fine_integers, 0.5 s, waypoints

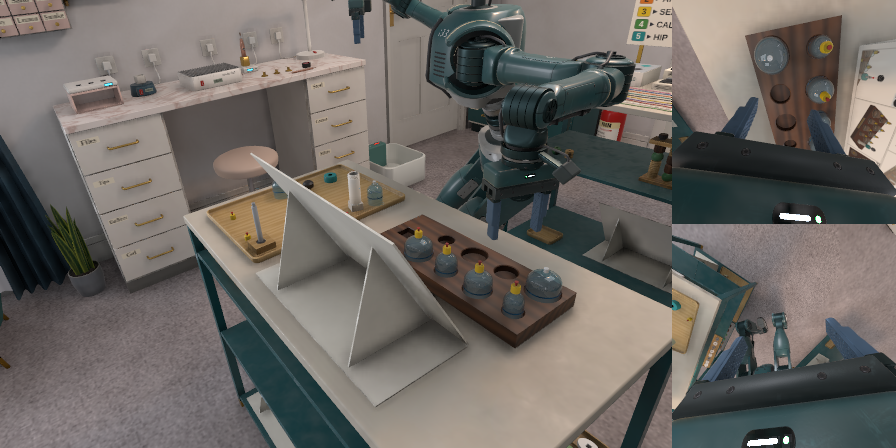R 389 -235 338, 0 0 -100, 0 -100 0, 110. L 23 697 140, -1 1 -100, 94 35 0, 70. Base. Camera 185 1397 558, 18 -85 -50, -98 -16 -9
38891,-23504,33802,-31414,-5,-16,11000,2277,69658,13957,-17868,-25714,-85,6974,0,0,0

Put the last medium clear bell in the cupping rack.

38897,-23514,33716,-31415,0,0,11000,17986,58352,13892,-18858,-25116,-39,6974,-8,-6,2
